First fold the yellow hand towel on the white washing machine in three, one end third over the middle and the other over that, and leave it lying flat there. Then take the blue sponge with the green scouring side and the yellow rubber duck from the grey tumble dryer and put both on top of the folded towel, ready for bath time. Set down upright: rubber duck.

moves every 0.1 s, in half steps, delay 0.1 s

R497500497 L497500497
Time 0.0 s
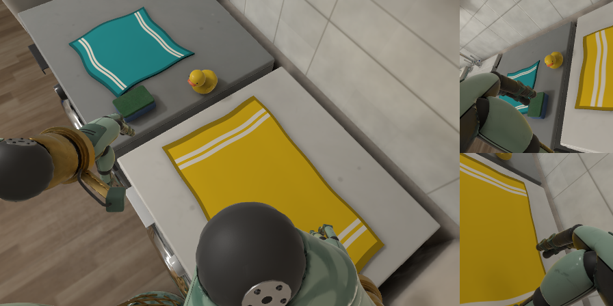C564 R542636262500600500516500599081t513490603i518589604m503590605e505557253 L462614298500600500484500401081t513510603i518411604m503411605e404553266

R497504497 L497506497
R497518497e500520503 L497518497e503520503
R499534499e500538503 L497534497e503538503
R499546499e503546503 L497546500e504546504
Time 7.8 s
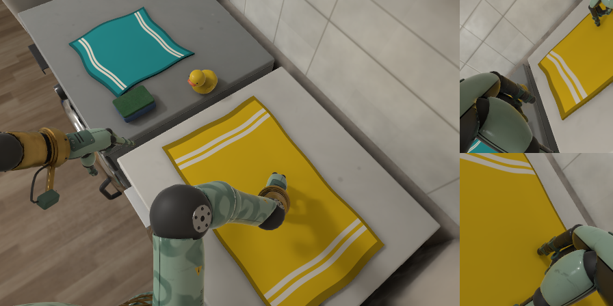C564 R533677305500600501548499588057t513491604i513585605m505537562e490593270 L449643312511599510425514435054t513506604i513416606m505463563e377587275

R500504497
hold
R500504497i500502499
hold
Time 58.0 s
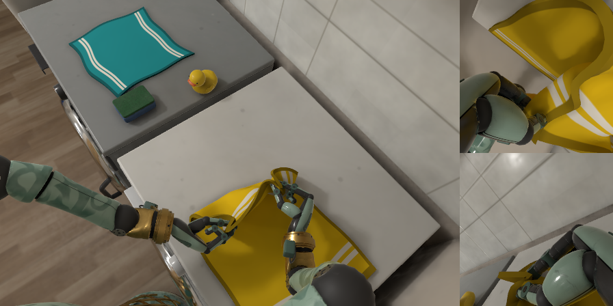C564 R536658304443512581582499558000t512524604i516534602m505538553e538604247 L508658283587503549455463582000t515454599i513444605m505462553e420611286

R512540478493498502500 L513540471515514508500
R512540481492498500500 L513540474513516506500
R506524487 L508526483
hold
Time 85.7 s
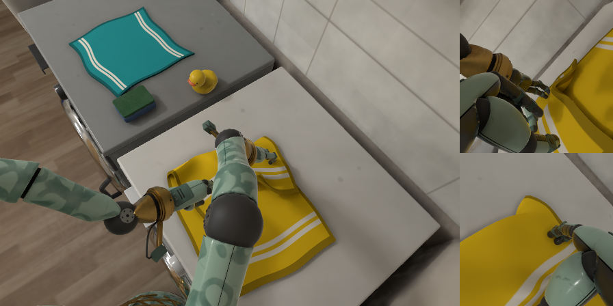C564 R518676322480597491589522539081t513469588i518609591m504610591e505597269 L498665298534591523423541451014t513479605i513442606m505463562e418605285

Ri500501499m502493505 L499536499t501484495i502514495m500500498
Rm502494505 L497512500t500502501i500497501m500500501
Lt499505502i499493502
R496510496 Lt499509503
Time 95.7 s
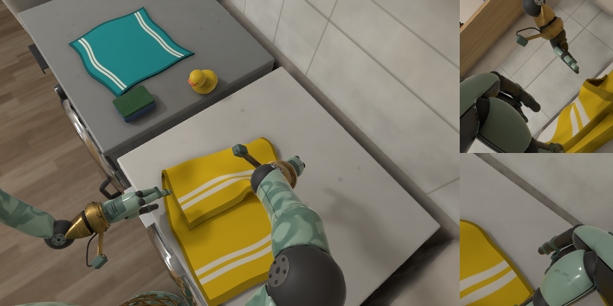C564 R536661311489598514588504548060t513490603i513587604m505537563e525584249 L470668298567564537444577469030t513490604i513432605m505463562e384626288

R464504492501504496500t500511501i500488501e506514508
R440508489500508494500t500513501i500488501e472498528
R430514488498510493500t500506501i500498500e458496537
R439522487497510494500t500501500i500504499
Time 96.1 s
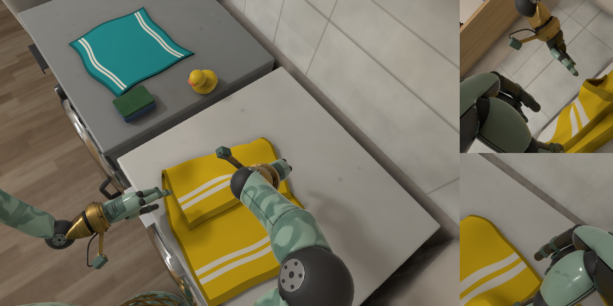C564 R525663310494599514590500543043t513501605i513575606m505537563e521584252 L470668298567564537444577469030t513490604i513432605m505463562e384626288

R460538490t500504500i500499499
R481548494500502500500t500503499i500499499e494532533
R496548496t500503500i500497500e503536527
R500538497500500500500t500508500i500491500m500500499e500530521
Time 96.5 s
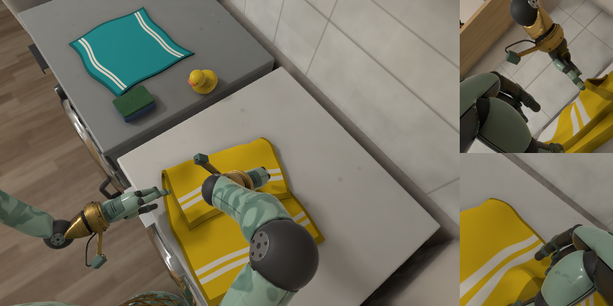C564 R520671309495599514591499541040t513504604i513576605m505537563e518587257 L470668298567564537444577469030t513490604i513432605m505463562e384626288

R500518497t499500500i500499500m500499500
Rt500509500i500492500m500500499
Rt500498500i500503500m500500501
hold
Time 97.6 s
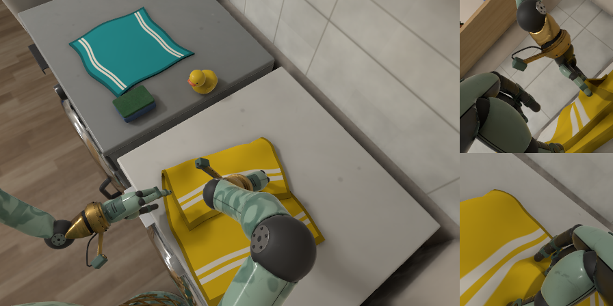C564 R520674309495599513591499541038t513505605i513574606m505537562e519591260 L470668298567564537444577469030t513490604i513432605m505463562e384626288

Ri500499500
Rt500504500i500496500
hold
Ri500496500
Rt500503500i500496500
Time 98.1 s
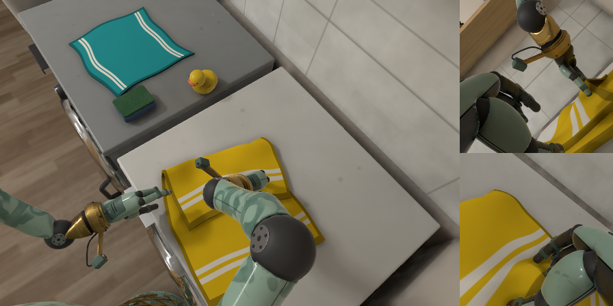C564 R520674309495599513591499541033t513508605i513570606m505537562e518591260 L470668298567564537444577469030t513490604i513432605m505463562e384626288

Rt500503500i500496500
Rt500504500i500495500
Rt500504500i500495500
Rt500504500i500495500
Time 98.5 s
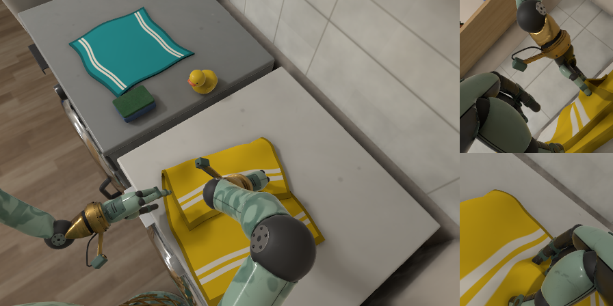C564 R520674309495599513591499541026t513512605i513565606m505537562e518591260 L470668298567564537444577469030t513490604i513432605m505463562e384626288

Rt500504500i500494500
Rt500504500i500494500
Rt500505500i500494500
Ri500494500
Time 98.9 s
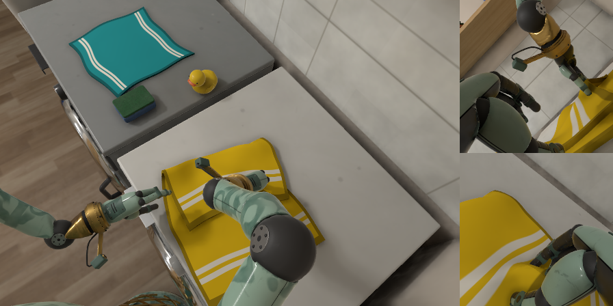C564 R520674309495599513591499541019t513516605i513559606m505537562e518591260 L470668298567564537444577469030t513490604i513432605m505463562e384626288

Rt499505500i500494500
Rt499505500i500494500
Rt499506500i500493500
Rt500506500i501493500
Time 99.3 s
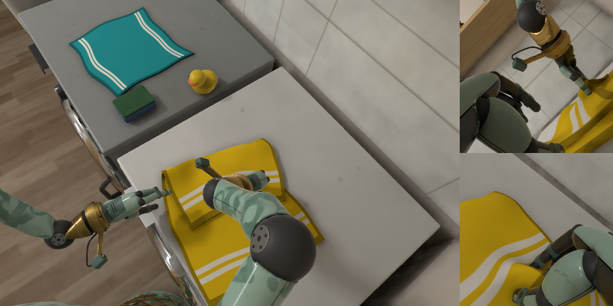C564 R520674309495599513591499541012t512520605i513553606m505537562e518591260 L470668298567564537444577469030t513490604i513432605m505463562e384626288

Rt500506499i501493499
Rt500507499i501492499
Rt500507499i501493499
Rt500505500
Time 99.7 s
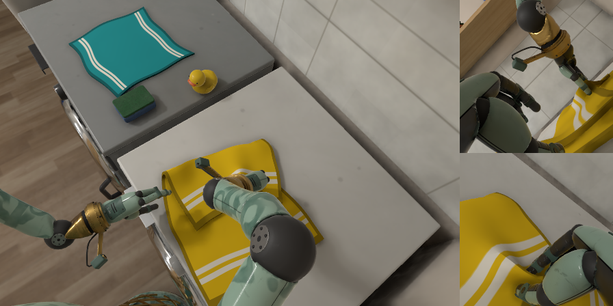C564 R520674309495599513591499541003t513526605i514546606m505537562e518591260 L470668298567564537444577469030t513490604i513432605m505463562e384626288

Rt500505500i501494499
Rt500506499i501494498
Rt500508499i500497499
Rt501510497i501492497
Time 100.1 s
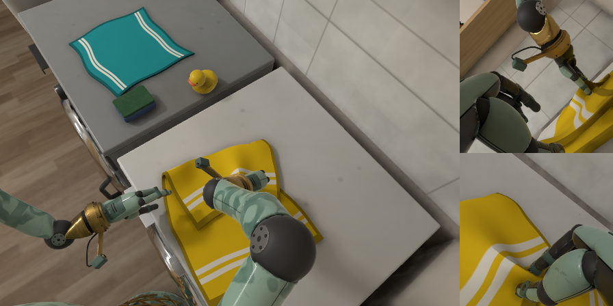C564 R520674309495599513591499541002t513526605i514543606m505537562e519591260 L470668298567564537444577469030t513490604i513432605m505463562e384626288

Rt502520493i503483493m500500498
Rt503528488i505475487m500500497
Rt503529488i505475487
Ri505475486m500500497
Rm500500497
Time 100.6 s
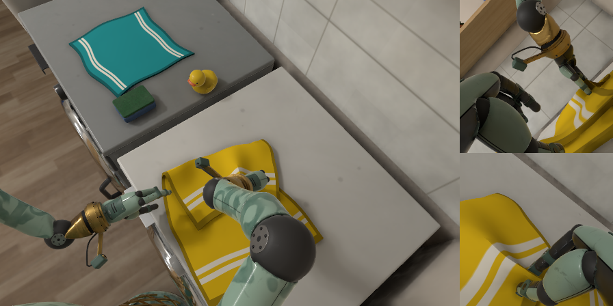C564 R520674309495599513591499541000t513527605i514542605m505537559e519591260 L470668298567564537444577469030t513490604i513432605m505463562e384626288

hold
Rm500500497
R497486500
R493470505m500500498
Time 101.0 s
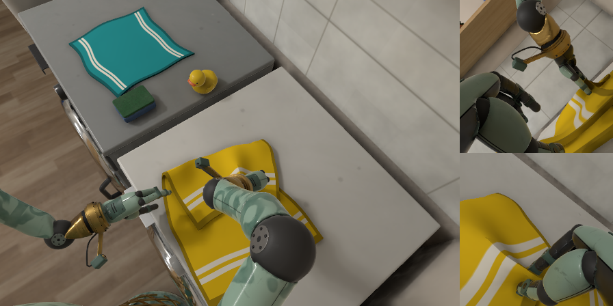C564 R520674309495599513591499541000t513527605i514543605m505537556e519591260 L470668298567564537444577469030t513490604i513432605m505463562e384626288

R489460509m500500498
R486458512499500499500
R482462516493498496500m500501498
R477470522490496493500
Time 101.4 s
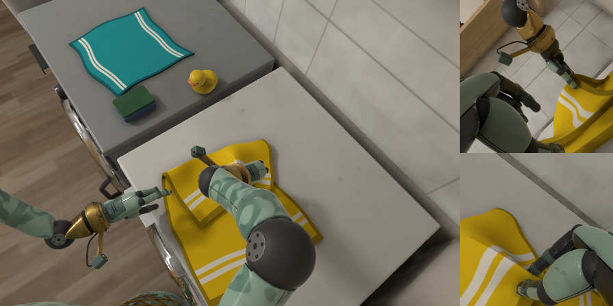C564 R518666312496599512591499541000t513528605i514543605m505537554e517587258 L470668298567564537444577469030t513490604i513432605m505463562e384626288

R473476527487496494500
R470480530484496494500
R477488519490498496500
hold
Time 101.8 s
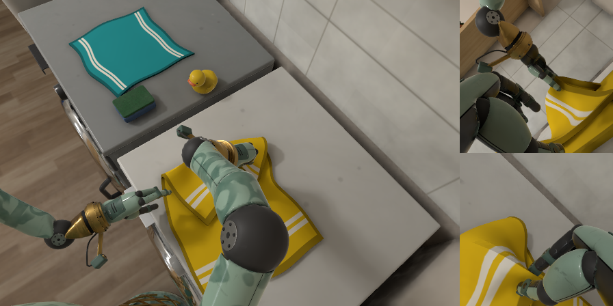C564 R512661318501600501590499544000t513528605i514543605m505538553e509587262 L470668299567564537444577469030t513490604i513432605m505463562e384626288

hold
hold
hold
hold
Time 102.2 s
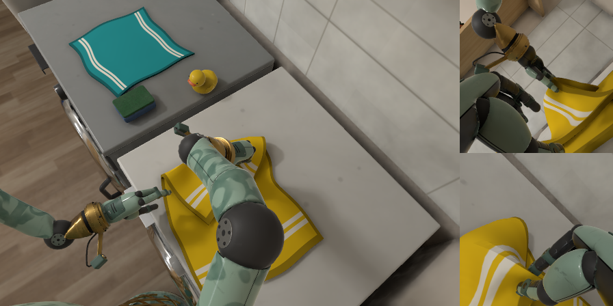C564 R512661318500600501590499544000t513528605i514543605m505538553e509587262 L470668298567564537444577469030t513490604i513432605m505463562e384626288

R499500499 L499500501
L494500513500496497500
R500500497499500499500 L490498529501492496500
L492500536501490496500
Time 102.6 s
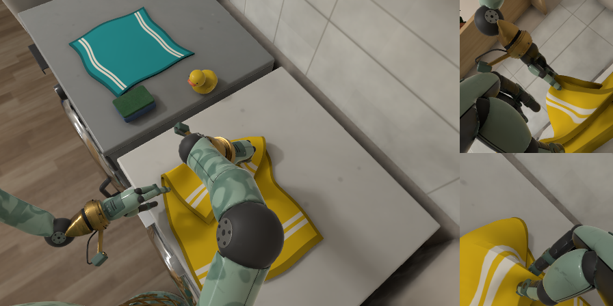C564 R512661318501600501590499544000t513528605i514543605m505538553e509587262 L469668301567563538445577468030t513490604i513432605m505463562e384627288

L497504536503492497500
L510510531503494497500
L518514525
L513510512
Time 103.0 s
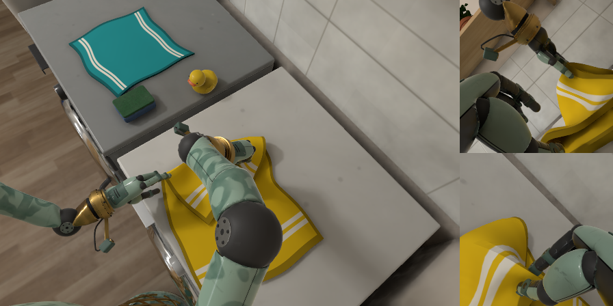C564 R512661318501600500590499544000t513528605i514543605m505538553e509587262 L471670309567561543449579466030t513490604i513432605m505463562e386629288

hold
R497498497
hold
hold
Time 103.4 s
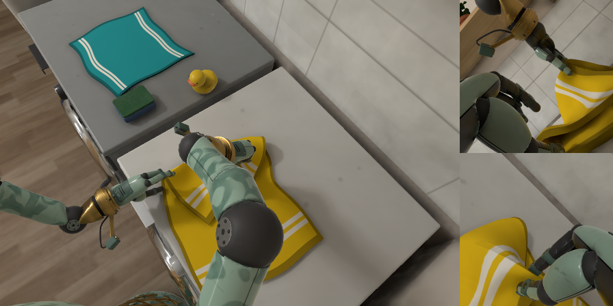C564 R512660318501600500590499544000t513528605i514543605m505538553e509587262 L471670310566561543449579466030t513490604i513432605m505463562e387629288

hold
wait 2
L513498506
L528498517
L535498518
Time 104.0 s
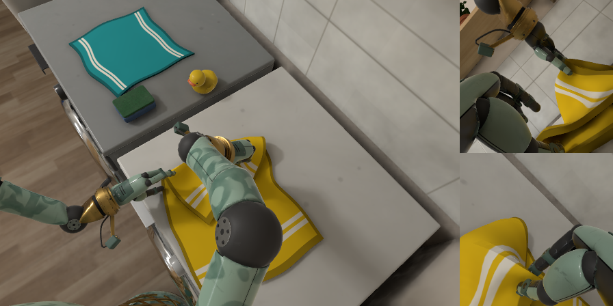C564 R512660318501600500590499544000t513528605i514543605m505538553e509587262 L473670311566561543449579466030t513490604i513432605m505463562e390629289

L535498513500500503500
L534498498
L532498483
L529498475
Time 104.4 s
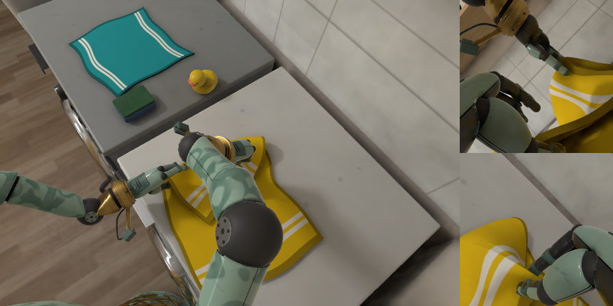C564 R512661318501600500590499544000t513528605i514543605m505538553e509587262 L480670314566562543448578466030t513490604i513432605m505463562e395629289

L528498472
L530498470
L527498470
L527498470
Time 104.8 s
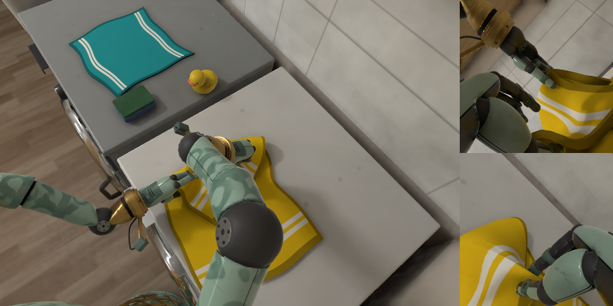C564 R512660318501600500590499544000t513528605i514543605m505538553e509587262 L488670308566562543448578466030t513490604i513432605m505463562e403630289

L528498472
L528500472
L527500470
L527498470e524514492
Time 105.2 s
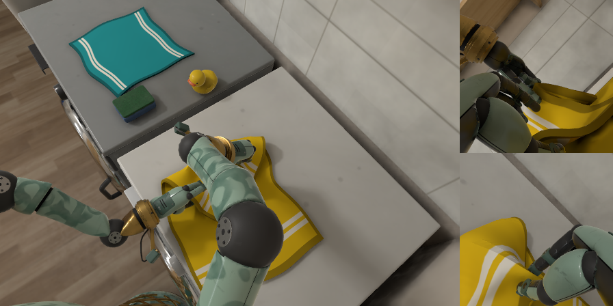C564 R512661318501600500590499544000t513528605i514543605m505538553e509587262 L494670303566562543448578466030t513490604i513432605m505463562e408632288

L524498473
L513498482
hold
L497500497
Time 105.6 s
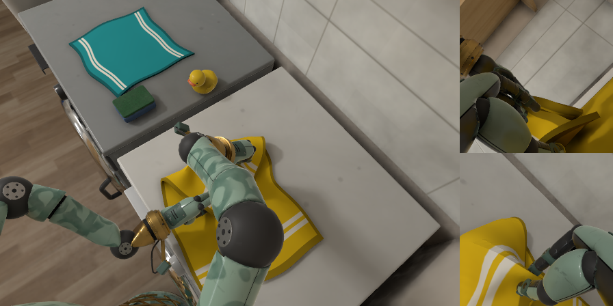C564 R512661318501600500590499544000t513528605i514543605m505538553e509587263 L500670298566562543448578466030t513490604i513432605m505463562e413634287

hold
hold
hold
hold
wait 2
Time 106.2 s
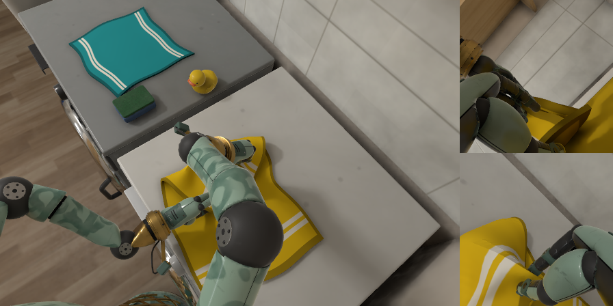C564 R512661318501600500590499544000t513528605i514543605m505538553e509587262 L499670297566562543448578466030t513490604i513432605m505463562e413634287

hold
L504498501t500496500i500505500
L510498504
L507500501i500505500
Lt500496500i500505500
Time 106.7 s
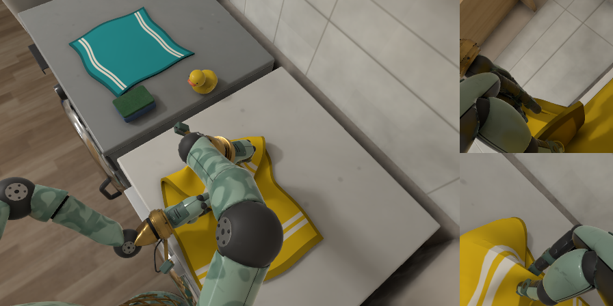C564 R512661318501600500590499544000t513528605i514543605m505538553e509587263 L501670298566562543448578466024t513487604i513437605m505463562e414634286

L498502496t500496500i500505500
L497502497i500505500
Lt500496500i500505500
L497502497i500505500
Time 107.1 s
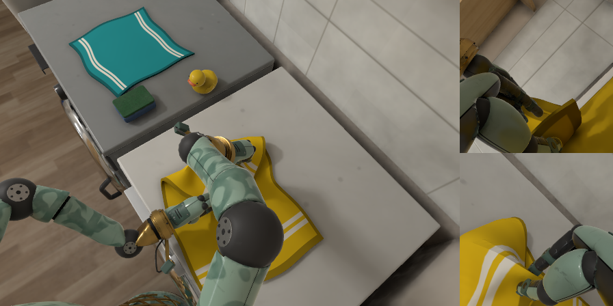C564 R512661318501600500590499544000t513528605i514543605m505538553e509587262 L501670298566562543448578466018t513483604i513442605m505463562e414634286

Lt500496500i500505500
L497502497t499496500i500505500
Lt499496500i500505500
L499502499t499496500i500505500
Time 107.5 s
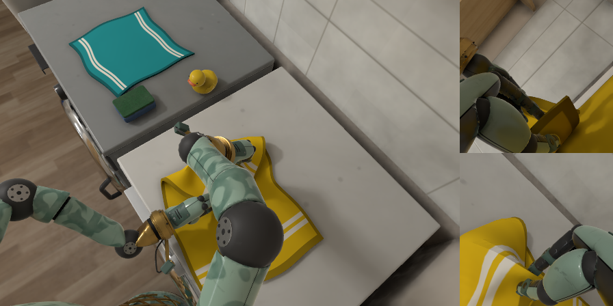C564 R512661318501600500590499544000t513528605i514543605m505538553e509587263 L501671298566562543448578466011t513479604i513448606m505463562e414635286

Lt500496500i500506500
L497500497t500496500i500506500
L497500497t500496500i501506500
L497502497t500496500i501506499
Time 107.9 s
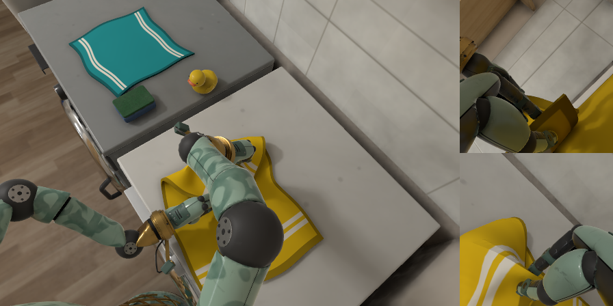C564 R512661318501600500590499544000t513528605i514543605m505538553e509587263 L501671298566562543448578466005t513475604i513453606m505463562e414635286

Lt500496500i501506498
L499500499t500495500i501506498
L499500499t500495500
Lt500494500i500503500
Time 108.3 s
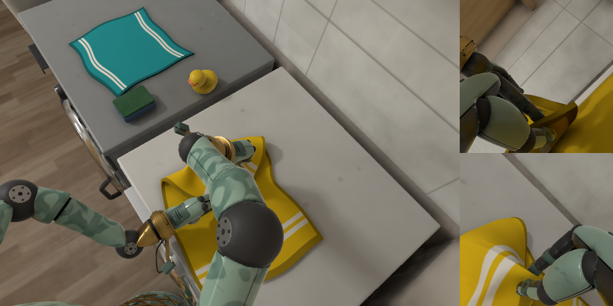C564 R512661318501600500590499544000t513528605i514543605m505538553e509587263 L501672298566562543448578466000t513472605i514457605m505463562e415635286

Lt500493500
Lt500492499i501505498
Lt501493498
Lt502485495i503514495m500500498
L496498499t503477491i504521491m500500497
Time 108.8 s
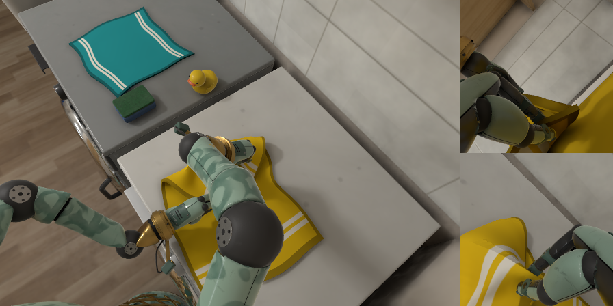C564 R512661318501600500590499544000t513528605i514543605m505538553e509587263 L501672298566562543448578466000t512471606i514456606m505463562e415635286

Lt502475489i503523488
Li501522489m500500497
Lt502475490m500500497
hold
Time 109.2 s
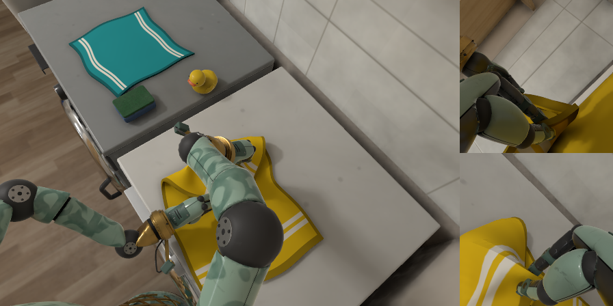C564 R512661318501600500590499544000t513528605i514543605m505538553e509587263 L501672298566562543448578466000t513469605i515458605m505463559e414635286

Lm500500497
hold
Lm500500498
Lm500500498
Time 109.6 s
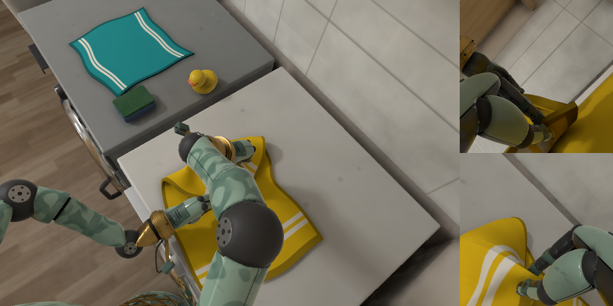C564 R512661318501600500590499544000t513528605i514543605m505538553e509587263 L501672298566562543448578466000t510469605i514459605m505463556e414635286

Li504521489
Lm500499498
hold
hold
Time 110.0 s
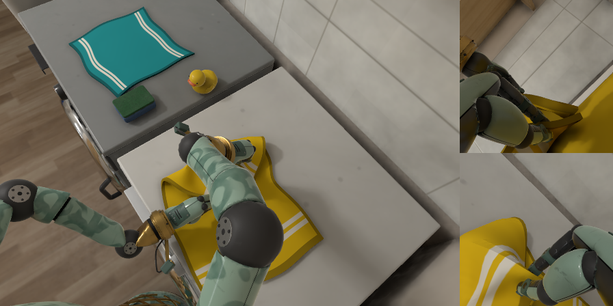C564 R512661318501600500590499544000t513528605i514543605m505538553e509587263 L501672298566562543448578466000t509469605i515459605m505463554e414635286

hold
Lt506475490
hold
hold
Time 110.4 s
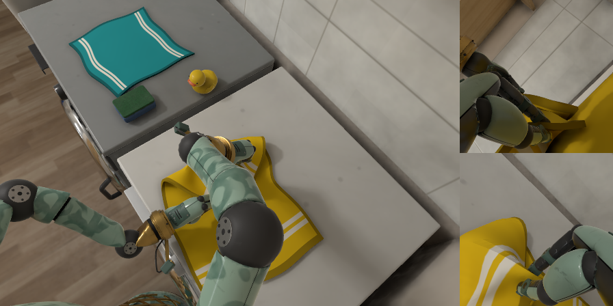C564 R512661318501600500590499544000t513528605i514543605m505538553e509587263 L501672298566562543448578466000t508469605i515460605m505462553e414635286

hold
hold
hold
hold
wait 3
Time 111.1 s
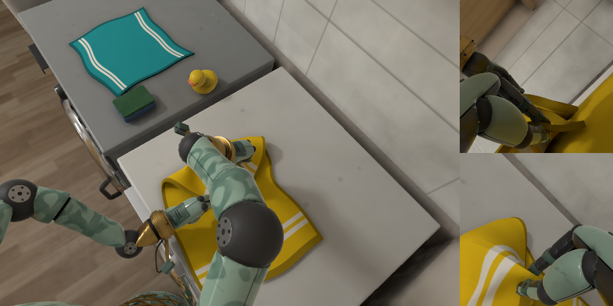C564 R512661318501600500590499544000t513528605i514543605m505538553e509587263 L501672298566562543448578466000t507468605i515460605m505462553e414635286

hold
hold
hold
hold
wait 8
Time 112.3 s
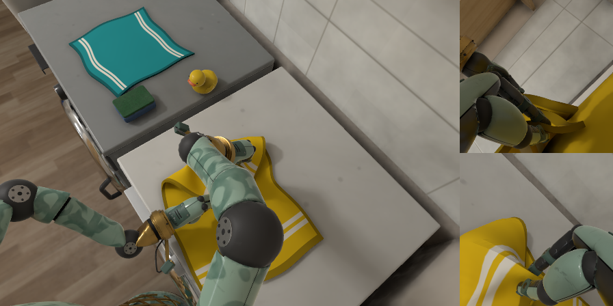C564 R512661318501600500590499544000t513528605i514543605m505538553e509587263 L501672298566562543448578466000t506468604i515460605m505462553e414635286

hold
R495490506500498500500 L482484508488502492500
R492482515 L468468517475506486500
R491480519501498501500 L464462521472508483500
R490480520 L463460523472506483500
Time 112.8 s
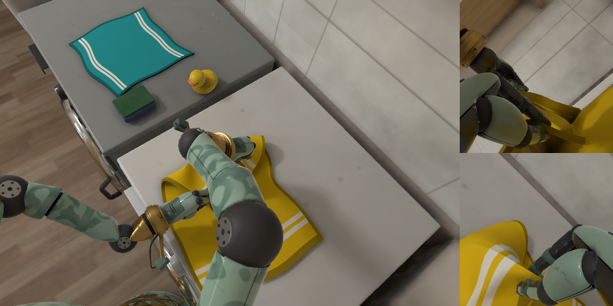C564 R512659320501600500590499544000t513528605i514543605m505538553e508587263 L498668300570562536451578460000t506467604i515460605m505462553e409633288

R491480519500498500500 L463462523472506483500
R491482519 L466466523474506484500
R491486519500496497500 L467474527474504484500
R488492519498496496500 L466480531474502484500
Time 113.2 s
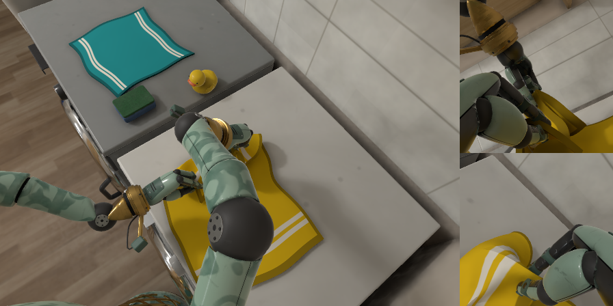C564 R510655325500600500589500545000t513528605i514543605m505538553e506588264 L491660305579559519458573446000t505467604i515460604m505462553e397628289

R485494519497496494500 L465484533474502484500
R484496521497496494500 L463486534475502483500
R485494519498496493500i505474486 L463486534475502483500e461526486
R485494519498494493500 L466486534475500483500e465528485
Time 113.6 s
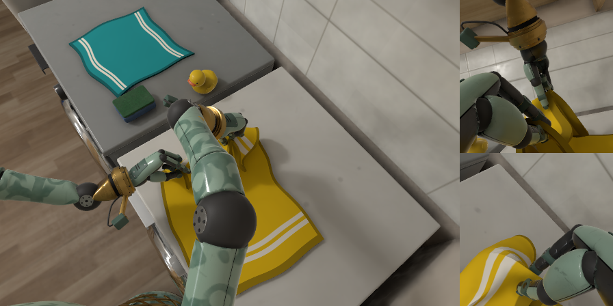C564 R508653330504600498588498548000t513528605i514543606m505538553e502592268 L484656312586551507466566433000t505467604i515460604m505462553e388630288

R487496518497494494500 L466488534477500484500
R487498515498496496500 L469488531478502485500
R492498506500498497500 L481492518485500492500
hold
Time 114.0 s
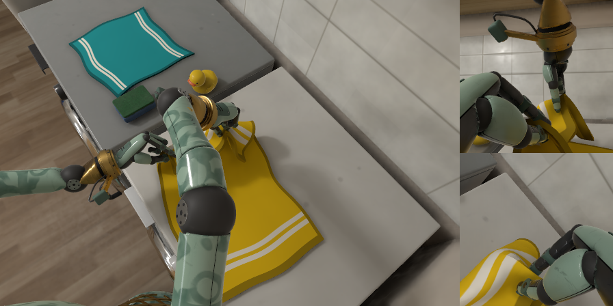C564 R504652335509600495586495551000t513528605i514543606m505538553e496597271 L476653321591540496472555421000t505467604i515461604m505462553e381635285

L503498494499500499500
hold
R501500496
hold
